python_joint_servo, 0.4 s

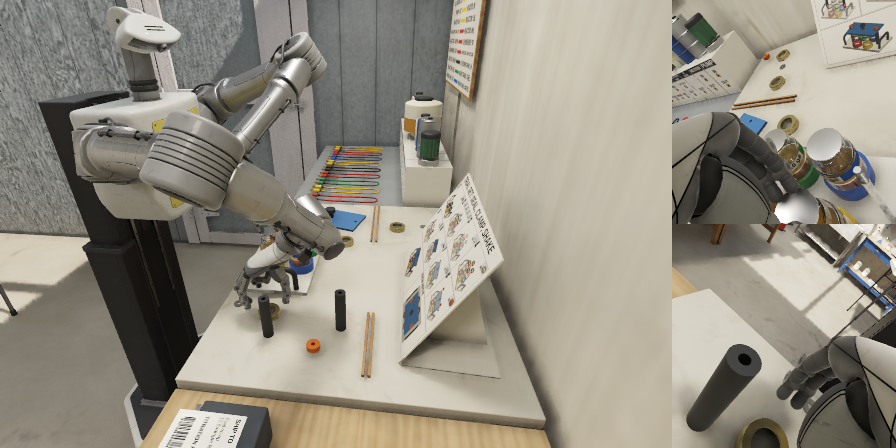R joints 91 57 -118 109 -60 73 40, 387 -233 44, 0 0 -100, -99 -17 0, 70, tips 12 8 134, 25 93 135, 7 94 135, -11 44 71. L joints 117 9 -96 116 -87 92 -11, 343 -48 141, 0 0 -100, -72 -69 0, 25, tips 16 -32 134, 25 -72 135, 6 -74 135, -11 -46 60. Torso joints 701. Base. Camera 650 -870 583, -13 88 -46, 99 13 -2
right.servo_j([1.590, 1.002, -2.067, 1.907, -1.047, 1.266, 0.706])
right.gripper.move(0.070)
right.move_thumb(0.012, 0.008, 0.134)
right.move_index(0.025, 0.093, 0.135)
right.move_middle(0.007, 0.094, 0.135)
right.move_ring(-0.011, 0.044, 0.071)
left.servo_j([2.050, 0.159, -1.677, 2.016, -1.511, 1.599, -0.194])
left.gripper.move(0.025)
left.move_thumb(0.016, -0.032, 0.134)
left.move_index(0.025, -0.072, 0.135)
left.move_middle(0.006, -0.074, 0.135)
left.move_ring(-0.011, -0.046, 0.060)
torso.move(0.701)
base.move(0.000, 0.000, 0.000)

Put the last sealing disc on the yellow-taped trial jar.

right.move_thumb(0.012, 0.007, 0.134)
left.servo_j([2.037, 0.152, -1.691, 2.015, -1.526, 1.592, -0.188])
left.gripper.move(0.010)
left.move_thumb(0.016, -0.047, 0.129)
left.move_index(0.024, -0.066, 0.134)
left.move_middle(0.006, -0.066, 0.133)
left.move_ring(-0.011, -0.046, 0.061)
